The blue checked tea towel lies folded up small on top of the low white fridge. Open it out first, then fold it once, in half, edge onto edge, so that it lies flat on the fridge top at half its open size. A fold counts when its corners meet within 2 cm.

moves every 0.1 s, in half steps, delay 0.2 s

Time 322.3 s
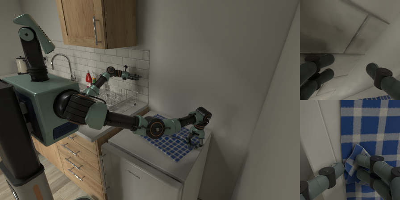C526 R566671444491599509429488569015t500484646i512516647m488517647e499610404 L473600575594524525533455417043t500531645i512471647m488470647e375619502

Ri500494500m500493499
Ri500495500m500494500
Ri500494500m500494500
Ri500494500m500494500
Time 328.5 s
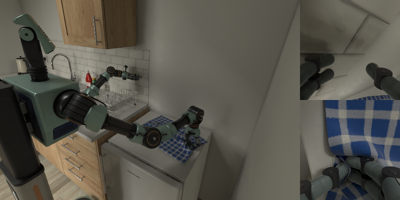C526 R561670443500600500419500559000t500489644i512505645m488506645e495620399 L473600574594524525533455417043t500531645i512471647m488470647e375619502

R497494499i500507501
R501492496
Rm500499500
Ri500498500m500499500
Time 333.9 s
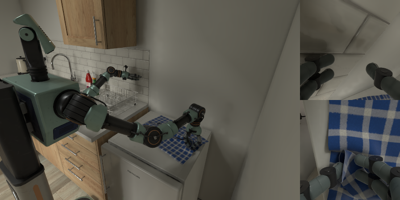C526 R562667442500600500419500559012t500485645i512514647m488514647e496619399 L473600575594524525533455417043t500531645i512471647m488470647e375619502

R497498499t500505500m500495500
Rt500505500i500495500m500495500
Rt500505500i500495500m500495500
Rt500505500i500495500m500495500
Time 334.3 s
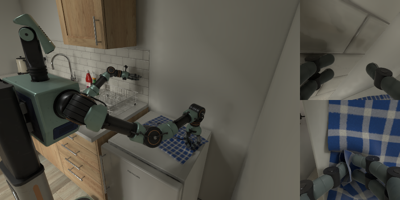C526 R562667442500600500419500559002t500490645i512510647m488509647e496619399 L473600575594524525533455417043t500531645i512471647m488470647e375619502

Rt500505500i500495500m500495500
Rt500506500i500494500m500494500
Rt500504499i500493499m500494499
Rt500511495i500491496m500490496
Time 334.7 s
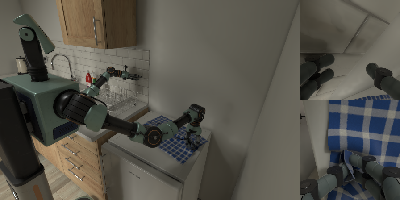C526 R562667442500600500419500559000t500493647i512506648m488506648e496619399 L473600575594524525533455417043t500531645i512471647m488470647e375619502

Rt500521488i500484491m500482491
Rt500528484i500479489m500478488
Rt500527484
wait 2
R503480503
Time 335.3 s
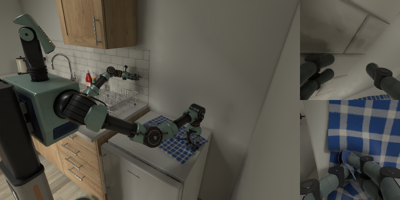C526 R562667442500600500419500559000t500495646i512503647m488503647e496619399 L473600575594524525533455417043t500531645i512471647m488470647e375619502

R508464506
R511454509
R510456509
R510456509
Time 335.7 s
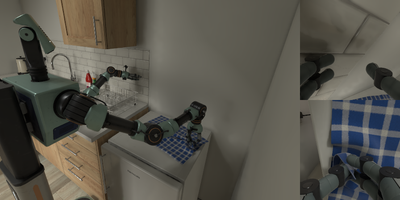C526 R564662443500600500419500559000t500495646i512503647m488503647e496617400 L473600574594524525534455417043t500531645i512471647m488470647e375619502

R510456509
R510456509
R508460510
R504472507
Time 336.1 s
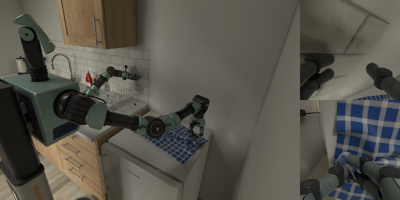C526 R567653445500600500419500559000t500495646i512503647m488503647e499610405 L473600575594524525534455417043t500531645i512471647m488470647e375619502

hold
hold
hold
hold
hold
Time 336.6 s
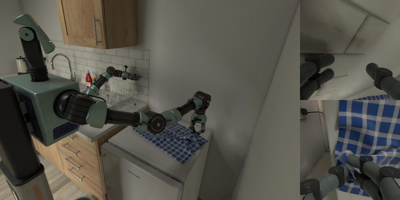C526 R568650446500600500419500559000t500495646i512503647m488503647e500606408 L473600574594525525534455417043t500531645i512471647m488470647e375619502

R513498508502492493500
R529500517505484484500
R534502520507480478500
R534504518507478478500
R531506517508480480500
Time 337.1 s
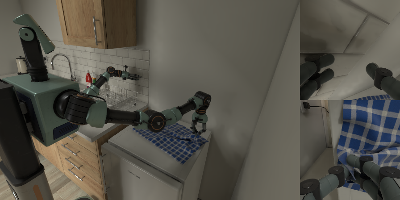C526 R572650448505600502416503554000t500495646i512503647m488503647e500604409 L473600574594524525533455417043t500531645i512471647m488470647e375619502

R529508517506480481500
R527516516504480480500
R523522517504480480500
R520530516504480480500
